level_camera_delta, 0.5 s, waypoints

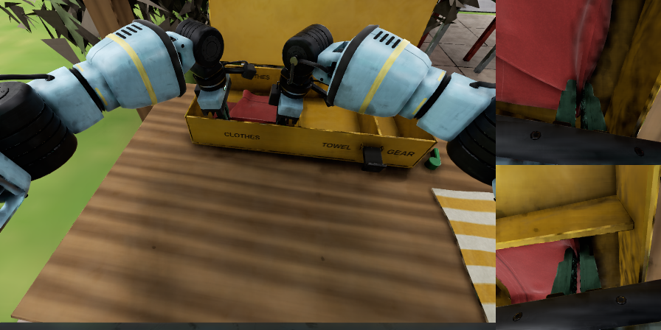R 83 389 437, -12 98 14, -14 12 -98, 6. L -60 388 457, 15 98 10, -15 13 -98, 8. Base. Head 0 52. Camera 441, 0 79 62, 100 0 0

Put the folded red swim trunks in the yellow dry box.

R498506494496500500499 L498506494496500500498
